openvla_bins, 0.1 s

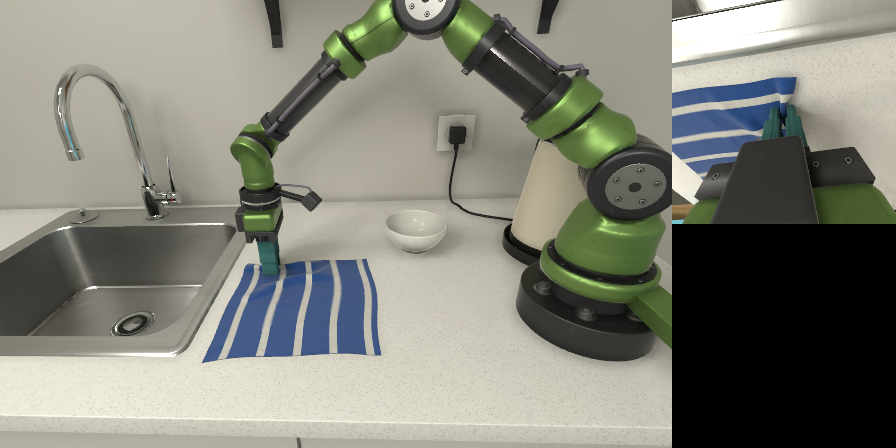R -119 76 672, 4 89 44, 1 -44 90, 11. Camera 373, -5 -90 -44

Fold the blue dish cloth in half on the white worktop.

128 128 128 129 129 127 19
